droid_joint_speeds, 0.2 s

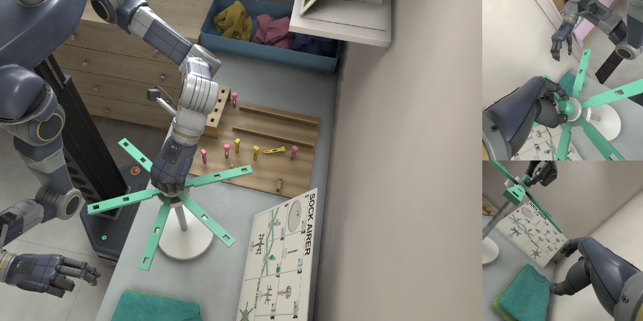R joints 105 19 -10 109 85 -108 -64, 255 -476 1048, 59 -2 -81, 79 21 57, 70, tips 15 4 125, 24 89 126, 6 89 125, -10 40 66, -21 39 60. L joints -23 77 -42 62 74 -92 -34, 388 -228 1129, 0 -1 -100, 31 95 -1, 12, tips 5 -28 125, 25 -64 126, 7 -45 70, -10 -41 62, -21 -41 56. Torso joints 625. Base. Camera 623 -575 1893, -10 50 -86, 97 25 3

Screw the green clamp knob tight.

[0.00, 0.00, 0.00, 0.00, 0.00, 0.00, 0.00, 0.26, 0.000, 0.000, 0.000, 0.000, 0.000, 0.000, 0.000, 0.000, 0.000, 0.000, 0.000, 0.000, 0.000, 0.000, 0.000, 0.00, 0.00, 0.00, 0.00, 0.00, 0.00, 0.00, 1.00, -0.012, -0.013, 0.005, 0.007, 0.012, 0.000, 0.000, 0.000, 0.000, 0.000, 0.000, 0.000, 0.000, 0.000, 0.000, 0.000, 0.000, 0.000, 0.00]
